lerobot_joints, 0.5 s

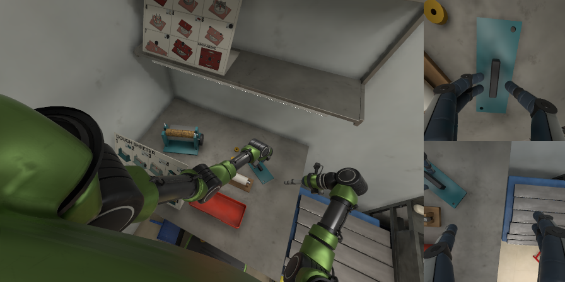R joints 12 6 97 41 -106 75, 518 -240 1029, 17 0 -98, 17 -98 3, 126, tips 0 -75 146, 12 74 147, -12 74 147. L joints -23 25 49 14 -36 158, 614 -23 910, 0 0 -100, 81 -59 0, 36, tips 0 27 145, 12 -26 147, -12 -25 146. Torso joints 842. Base. Head 26 57. Camera 98 29 1834, 48 24 -84, 44 -90 0
{"right_j1.pos": 12.3, "right_j2.pos": 5.8, "right_j3.pos": 96.8, "right_j4.pos": 40.5, "right_j5.pos": -106.0, "right_j6.pos": 74.5, "right_grip.pos": 100, "right_thumb_x.pos": 0.0, "right_thumb_y.pos": -74.9, "right_thumb_z.pos": 145.6, "right_index_x.pos": 11.5, "right_index_y.pos": 73.6, "right_index_z.pos": 146.7, "right_middle_x.pos": -11.5, "right_middle_y.pos": 73.6, "right_middle_z.pos": 146.7, "left_j1.pos": -23.1, "left_j2.pos": 25.3, "left_j3.pos": 49.4, "left_j4.pos": 14.0, "left_j5.pos": -36.2, "left_j6.pos": 158.4, "left_grip.pos": 28, "left_thumb_x.pos": 0.0, "left_thumb_y.pos": 27.1, "left_thumb_z.pos": 145.2, "left_index_x.pos": 11.5, "left_index_y.pos": -25.8, "left_index_z.pos": 146.6, "left_middle_x.pos": -11.5, "left_middle_y.pos": -25.5, "left_middle_z.pos": 146.2, "t1.pos": 841.7, "forward.pos": 0.0, "left.pos": 0.0, "turn_left.pos": 0.0, "pan.pos": 25.8, "tilt.pos": 57.2}

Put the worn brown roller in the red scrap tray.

{"right_j1.pos": 12.3, "right_j2.pos": 5.7, "right_j3.pos": 96.9, "right_j4.pos": 40.5, "right_j5.pos": -106.0, "right_j6.pos": 74.5, "right_grip.pos": 100, "right_thumb_x.pos": 0.0, "right_thumb_y.pos": -74.8, "right_thumb_z.pos": 145.6, "right_index_x.pos": 11.5, "right_index_y.pos": 73.6, "right_index_z.pos": 146.8, "right_middle_x.pos": -11.5, "right_middle_y.pos": 73.6, "right_middle_z.pos": 146.8, "left_j1.pos": -20.4, "left_j2.pos": 20.8, "left_j3.pos": 61.1, "left_j4.pos": 22.8, "left_j5.pos": -45.2, "left_j6.pos": 141.9, "left_grip.pos": 32, "left_thumb_x.pos": 0.0, "left_thumb_y.pos": 29.1, "left_thumb_z.pos": 145.2, "left_index_x.pos": 11.5, "left_index_y.pos": -27.8, "left_index_z.pos": 146.6, "left_middle_x.pos": -11.5, "left_middle_y.pos": -29.2, "left_middle_z.pos": 146.3, "t1.pos": 841.8, "forward.pos": 0.1, "left.pos": 0.0, "turn_left.pos": 0.0, "pan.pos": 25.6, "tilt.pos": 57.2}
